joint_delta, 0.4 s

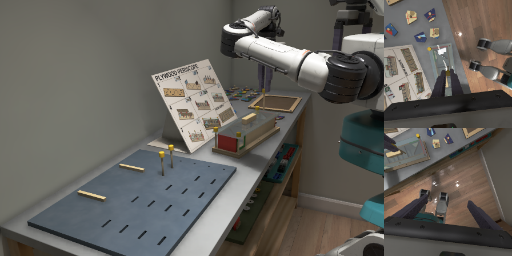R joints 112 40 -69 111 -59 115 -98, 336 -163 295, 0 0 -100, 0 -100 0, 128. L joints 103 19 -86 79 -78 102 -5, 495 81 192, -2 1 -100, -92 -40 1, 15. Torso joints 255. Base. Camera -465 907 483, 83 -45 -34, -48 -88 -2

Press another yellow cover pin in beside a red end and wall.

L496371496385486479512485 B500500500
